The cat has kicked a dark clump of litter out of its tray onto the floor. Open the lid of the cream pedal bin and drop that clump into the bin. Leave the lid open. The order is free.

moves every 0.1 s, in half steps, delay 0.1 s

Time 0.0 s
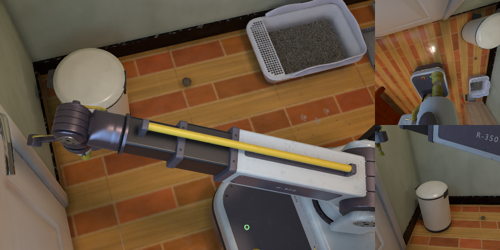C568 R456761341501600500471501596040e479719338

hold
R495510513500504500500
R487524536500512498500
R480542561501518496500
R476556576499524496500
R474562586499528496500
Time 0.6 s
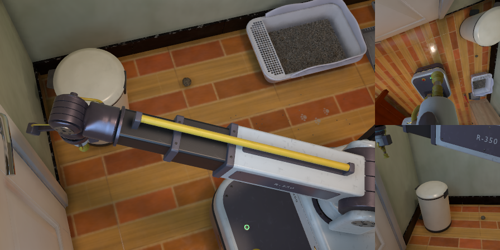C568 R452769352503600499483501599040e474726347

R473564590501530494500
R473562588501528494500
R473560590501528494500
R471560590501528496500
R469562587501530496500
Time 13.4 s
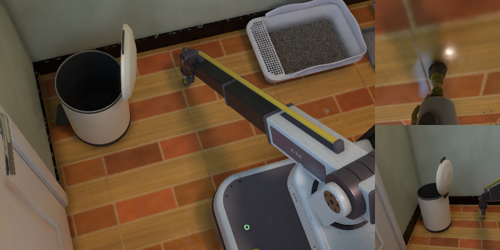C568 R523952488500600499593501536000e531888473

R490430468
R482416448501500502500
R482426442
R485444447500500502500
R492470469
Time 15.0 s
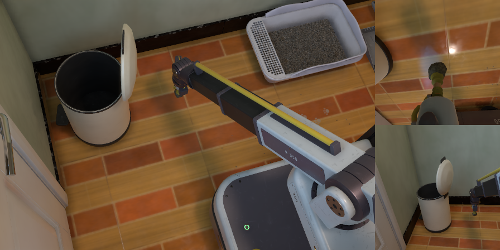C568 R513917455497600499593504536000e525853437

R474436411
R472436410499500504500
R470436410
R470434408
R467434411
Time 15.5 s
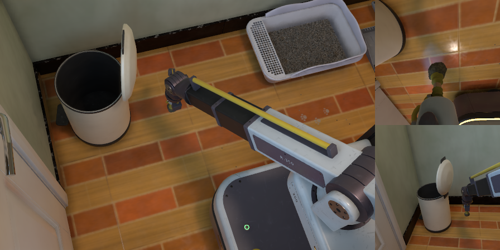C568 R506900431495600499593505535000e521837415

R463434412
R457434417
R453434418
R449434419
R445434424
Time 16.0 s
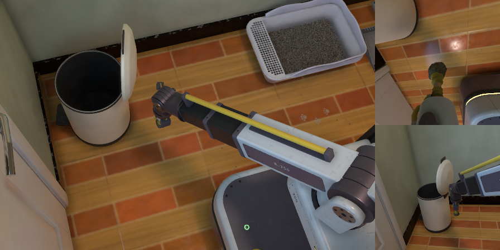C568 R495882408495600499593505535000e513821395

R437434432
R428436444499500498500
R418440458499500496500
R404442479500500494500
R399448501500500494500
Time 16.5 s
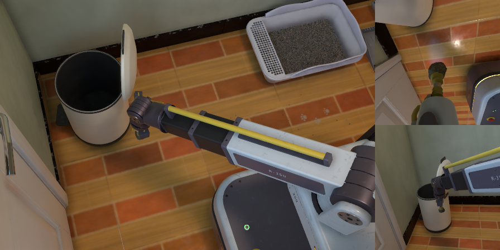C568 R479867394497600499593504535000e499809384

R399456523500500492500
R400464542500500492500
R406474558500500492500
R410478568500500494500
R415484575500498494500
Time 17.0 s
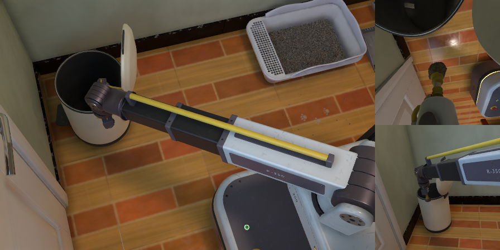C568 R450856402504600499594496535000e466800395

R417488580500498492500
R421494583502500492500
R422498587501500494500
R430512585500500492500
R438530579500500492500
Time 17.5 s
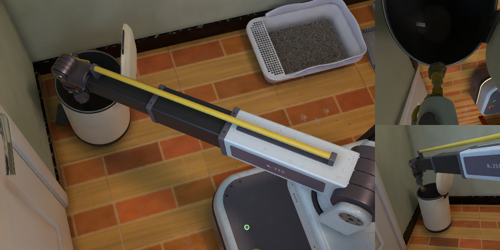C568 R429853424511599499593490536000e442801416

R458548557500500492500
R478554536500500494530
R492536516501500496500
R497512505
hold
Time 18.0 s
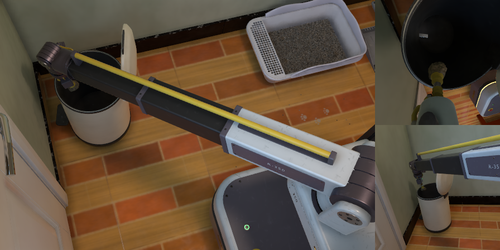C568 R421863435517599499592485536040e433810424

hold
hold
hold
hold
R500470500
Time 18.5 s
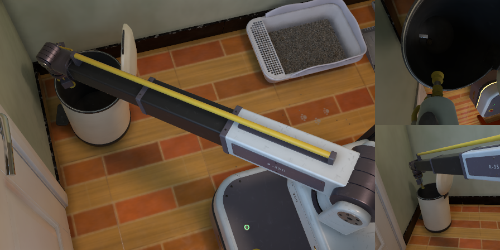C568 R421864435517599499592485536040e433810424

R500438500
R501408502
R503396505
R501388504
R500390502
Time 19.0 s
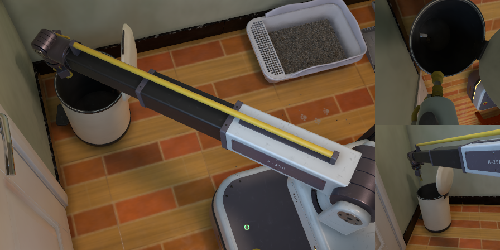C568 R421841436516599499592485536040e433789425

R500402500
R502420500
R502452500
hold
hold
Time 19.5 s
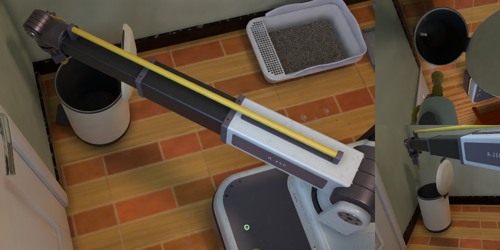C568 R422824436517599499592485536040e434774425

R500500500
hold
hold
hold
hold
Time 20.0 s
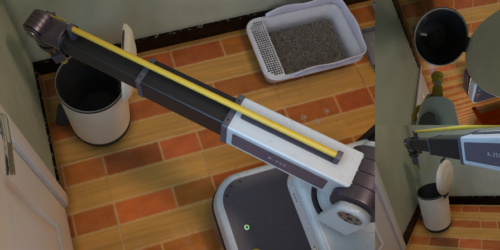C568 R422824436517599499592485536040e434774425

hold
hold
hold
hold
hold
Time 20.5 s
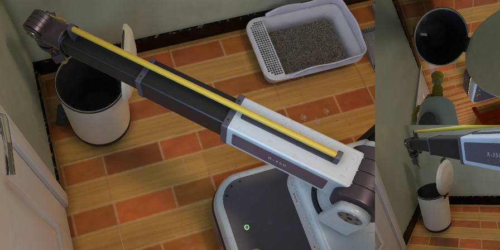C568 R422824436517599499592485536040e434774425

done
